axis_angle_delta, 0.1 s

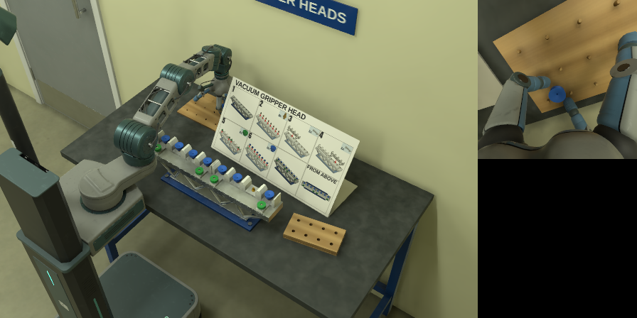R 754 23 29, 0 0 -100, 93 36 0, 42, tips 0 -31 158, 124 0 138, 0 30 157, -124 0 138. Base. Camera -648 -1170 1579, 55 44 -71, 60 -80 -3

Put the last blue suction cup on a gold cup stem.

gripper: 3.1; thumb: 0.0 0.6 0.0; index: 0.0 0.0 0.0; middle: 0.0 -0.5 0.0; ring: 0.0 0.0 0.0
base: 0.0 0.0 0.0
